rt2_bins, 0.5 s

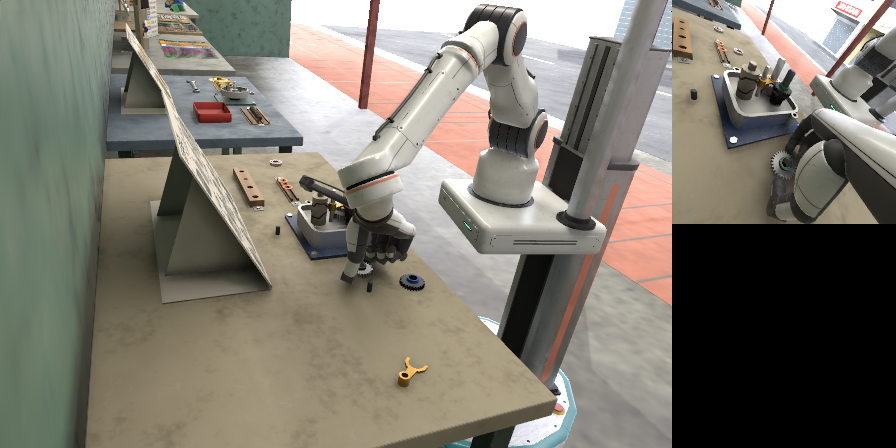R 491 290 1, 8 -7 -99, -60 -80 1, 31, tips 23 30 157, 23 103 159, 9 62 105, -14 57 94, -31 55 84. Base. Camera 723 1122 534, -18 -87 -45, -98 16 9

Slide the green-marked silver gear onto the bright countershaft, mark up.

0 128 128 128 128 128 128 232 128 137 126 129 118 124 128 128 125 128 128 125 129 129 125 128 128 128
